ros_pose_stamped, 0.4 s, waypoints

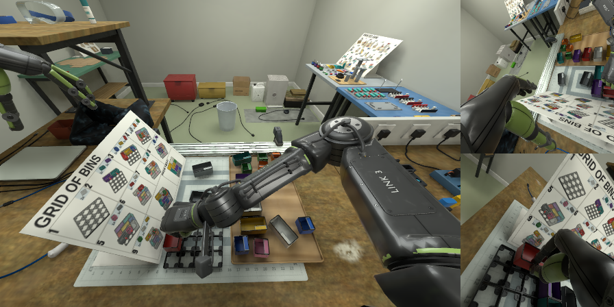R 268 140 68, 5 16 -99, 14 98 16, 0, tips 15 38 125, 17 51 125, 6 45 64, -10 41 58, -22 41 52. L 397 336 387, 0 0 -100, -69 72 0, 96, tips 15 12 123, 21 -106 124, 4 -106 125, -13 -107 122, -28 -104 102. Base. Camera 105 -1 543, 72 -3 -69, -4 -100 0
right_pose: {position: {x: 0.2679, y: 0.1397, z: 0.0682}, orientation: {x: 0.073, y: 0.994, z: 0.080, w: 0.019}}
right_gripper: {position: 0.0000}
right_thumb: {thumb_x: 0.0146, thumb_y: 0.0384, thumb_z: 0.1245}
right_index: {index_x: 0.0167, index_y: 0.0506, index_z: 0.1253}
right_middle: {middle_x: 0.0065, middle_y: 0.0447, middle_z: 0.0644}
right_ring: {ring_x: -0.0102, ring_y: 0.0414, ring_z: 0.0576}
right_little: {little_x: -0.0216, little_y: 0.0412, little_z: 0.0523}
left_pose: {position: {x: 0.3973, y: 0.3363, z: 0.3868}, orientation: {x: 0.374, y: -0.928, z: 0.000, w: 0.001}}
left_gripper: {position: 0.0960}
left_thumb: {thumb_x: 0.0150, thumb_y: 0.0120, thumb_z: 0.1231}
left_index: {index_x: 0.0211, index_y: -0.1057, index_z: 0.1242}
left_middle: {middle_x: 0.0040, middle_y: -0.1062, middle_z: 0.1253}
left_ring: {ring_x: -0.0125, ring_y: -0.1069, ring_z: 0.1215}
left_little: {little_x: -0.0281, little_y: -0.1044, little_z: 0.1022}
base: {forward: 0.0000, left: 0.0000, turn_left: 0.000}

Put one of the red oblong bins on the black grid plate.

right_pose: {position: {x: 0.2679, y: 0.1398, z: 0.0582}, orientation: {x: 0.074, y: 0.994, z: 0.080, w: 0.020}}
right_thumb: {thumb_x: 0.0158, thumb_y: 0.0459, thumb_z: 0.1223}
right_index: {index_x: 0.0175, index_y: 0.0446, index_z: 0.1235}
right_middle: {middle_x: 0.0065, middle_y: 0.0448, middle_z: 0.0644}
right_ring: {ring_x: -0.0104, ring_y: 0.0416, ring_z: 0.0575}
right_little: {little_x: -0.0210, little_y: 0.0404, little_z: 0.0528}
left_pose: {position: {x: 0.3971, y: 0.3367, z: 0.3867}, orientation: {x: 0.374, y: -0.927, z: 0.000, w: 0.002}}
